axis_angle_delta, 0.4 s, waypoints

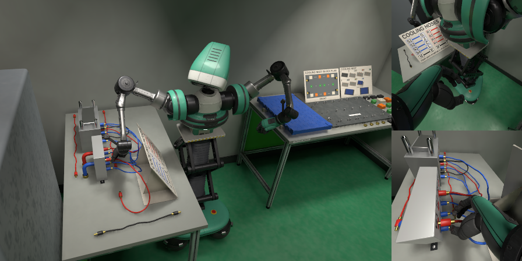R 80 -585 975, -13 -47 -88, -88 46 -11, 24, tips 14 26 124, 23 64 125, 6 65 125, -10 43 56, -22 41 51. L 254 291 1143, -35 20 -92, 32 94 9, 29, tips 15 -25 124, 24 -69 125, 7 -68 125, -10 -40 66, -21 -39 60. Base. Camera 1444 -670 2093, -76 33 -56, 35 93 8

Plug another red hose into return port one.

right position: -0.1 0.2 0.0; rotation: -0.43 -0.34 -0.84 1.9; gripper: 2.4; thumb: 0.1 0.1 0.0; index: 0.0 0.1 0.0; middle: 0.1 0.1 0.0; ring: 0.0 -0.3 0.7; little: 0.1 -0.2 0.7
left position: 0.0 0.0 0.0; gripper: 2.9; thumb: 0.0 0.0 0.0; index: 0.0 0.0 0.0; middle: 0.0 -0.1 0.0; ring: 0.0 0.0 0.0; little: 0.0 -0.1 -0.1
base: 0.0 0.0 0.0
